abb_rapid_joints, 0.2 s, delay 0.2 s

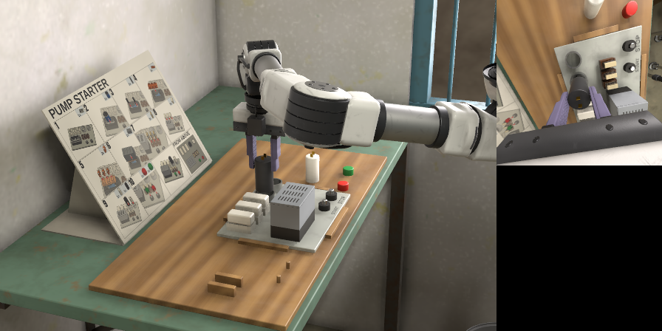R joints -50 102 91 103 78 87 29, 739 -13 107, -1 0 -100, -99 -16 1, 37. Torso joints 588. Camera -36 1311 791, 48 -78 -41, -86 -51 -3
MoveAbsJ [-50.5,102.3,90.8,102.8,77.8,86.7,29.2], vmax, fine, tool0;
g_MoveTo 36.8;
Set_torso [588.2];

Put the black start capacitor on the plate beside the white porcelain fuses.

MoveAbsJ [-50.7,101.9,91.2,103.3,78.6,85.8,28.4], vmax, fine, tool0;
g_MoveTo 28.0;
